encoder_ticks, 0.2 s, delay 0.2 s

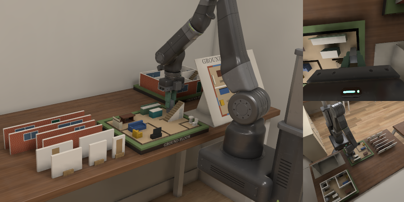R joints -11 31 106 0 44 11, 452 7 867, 0 0 -100, -1 -100 0, 19. Torso joints 410. Base. Camera -667 1121 1460, 70 -63 -35, -65 -76 6
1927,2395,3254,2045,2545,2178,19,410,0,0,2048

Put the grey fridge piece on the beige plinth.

1927,2394,3256,2046,2540,2177,34,410,0,0,2048
